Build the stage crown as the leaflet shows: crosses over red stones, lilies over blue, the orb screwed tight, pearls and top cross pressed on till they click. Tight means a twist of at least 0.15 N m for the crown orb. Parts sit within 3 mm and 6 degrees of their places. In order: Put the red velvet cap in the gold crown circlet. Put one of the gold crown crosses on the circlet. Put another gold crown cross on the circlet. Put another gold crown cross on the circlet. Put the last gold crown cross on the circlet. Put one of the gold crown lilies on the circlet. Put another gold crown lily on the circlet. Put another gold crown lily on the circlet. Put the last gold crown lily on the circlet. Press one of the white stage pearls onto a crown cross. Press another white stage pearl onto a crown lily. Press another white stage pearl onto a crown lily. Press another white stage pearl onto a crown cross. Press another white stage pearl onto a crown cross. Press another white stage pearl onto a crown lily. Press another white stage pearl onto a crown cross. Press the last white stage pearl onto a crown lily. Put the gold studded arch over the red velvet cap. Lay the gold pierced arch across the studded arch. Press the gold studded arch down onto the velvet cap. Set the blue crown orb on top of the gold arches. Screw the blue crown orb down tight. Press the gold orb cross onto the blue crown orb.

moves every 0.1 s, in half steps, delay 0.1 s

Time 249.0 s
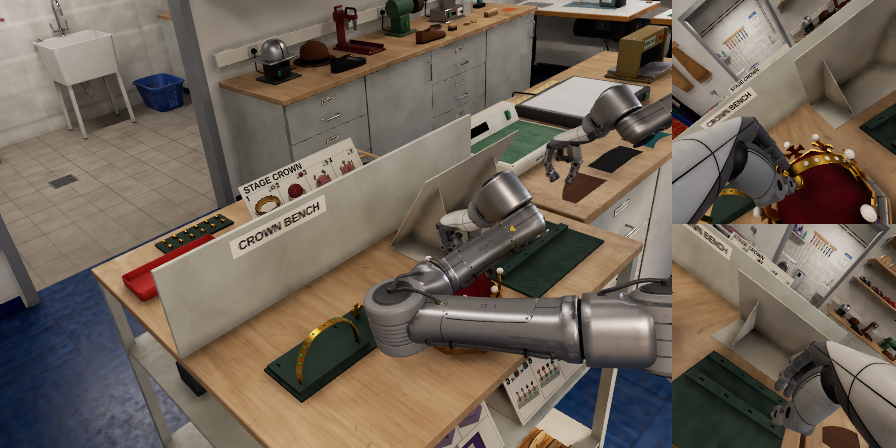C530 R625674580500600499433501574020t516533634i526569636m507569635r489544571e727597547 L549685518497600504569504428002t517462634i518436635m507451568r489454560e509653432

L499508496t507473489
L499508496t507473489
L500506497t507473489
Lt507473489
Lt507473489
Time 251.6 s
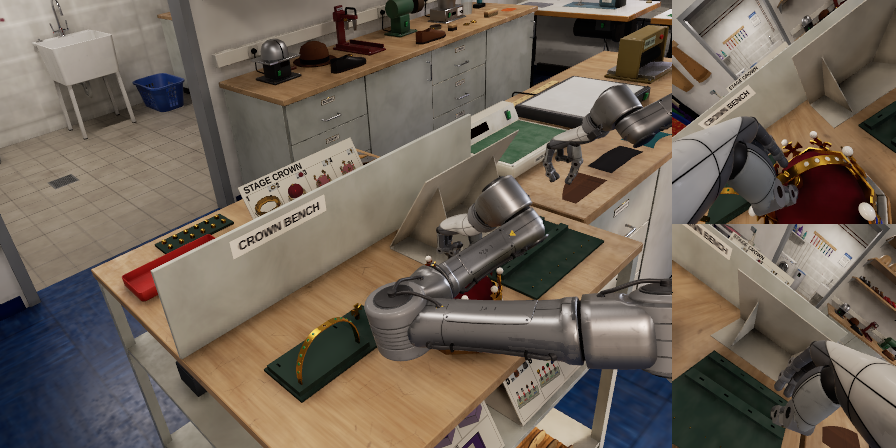C530 R625674580500600499433501574020t516533634i526569636m507569635r489544571e727597547 L549687518497600504569504428015t515471634i517427635m506453579r489457571e509655431

L481446490t501496501i500505500
L460450481i500505500
L434476472t500496500i500506500
L413504466t501495500i500505500
L404518461500502500500t501492498i501507498
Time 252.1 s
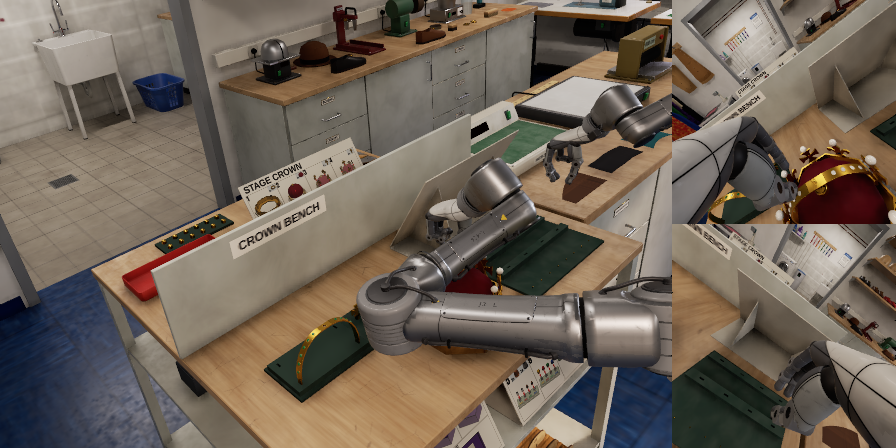C530 R625674580500600499433501574020t516533634i526569636m507569635r489544571e727597547 L540677515497600504569505428009t516468635i517432636m506453580r489457571e506647425

L404520461t500499500i500501500m500500501e477496415
L405520463500500500500t500499500i500501500e483498422
L406518464t500491497i501509497m500500498r500500499e489502428
L406518464500502500500t500499500i500499500m500499500r500500501e491500428
L405518463m500500501r500500501e494496431
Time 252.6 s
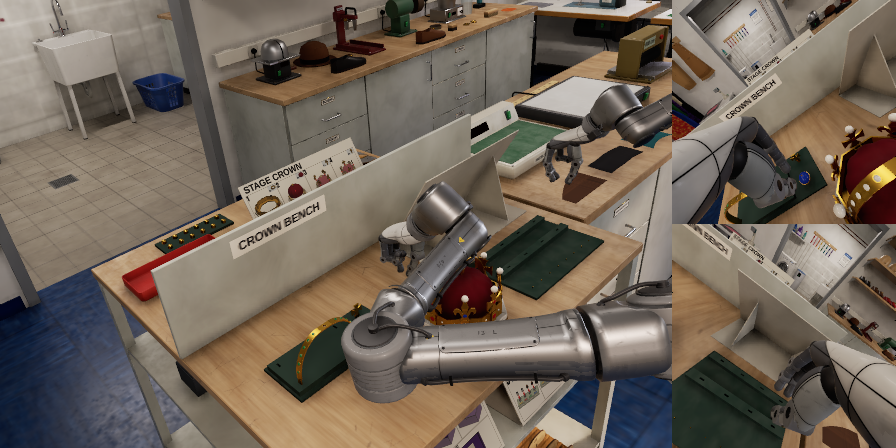C530 R625674580500600499433500574020t516533634i526569636m507569635r489544571e727597547 L514682505498600503568504427000t517461633i518440634m506453580r489457571e500647402

L405518463t499505502i499494502m500500501e497498442
L407520462500500500500e499494446
L407520462
L409518465
L416514469
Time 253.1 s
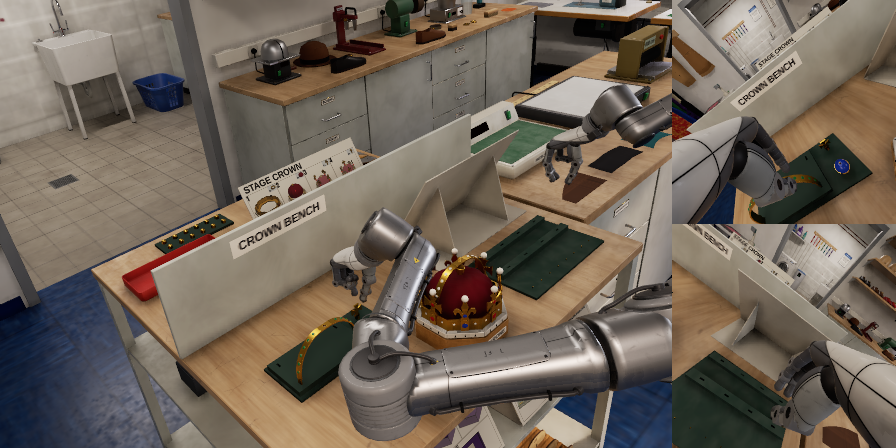C530 R624674580500600499433500574020t516533634i526569636m507569635r489544571e727597547 L488688495498600502567503426003t516463635i517436636m506453580r489457572e499646386

L427514470501502502500
L451516479
L473518487
L489512493
L499502498
